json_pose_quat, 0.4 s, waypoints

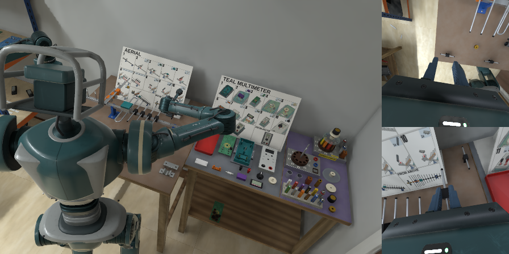R 500 -353 126, 65 -27 -71, -38 -92 0, 17. L 459 198 281, 0 0 -100, -45 -89 0, 36. Base. Camera -536 -269 1056, 70 -12 -71, -5 -99 11
{"right": {"position": [0.500, -0.353, 0.126], "rotation": [0.076, 0.906, -0.178, 0.375], "gripper": 0.017}, "left": {"position": [0.459, 0.198, 0.281], "rotation": [0.000, 0.972, -0.233, -0.002], "gripper": 0.036}, "base": [0.000, 0.000, 0.000]}

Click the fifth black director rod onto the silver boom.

{"right": {"position": [0.461, -0.292, 0.117], "rotation": [0.077, 0.907, -0.178, 0.374], "gripper": 0.008}}
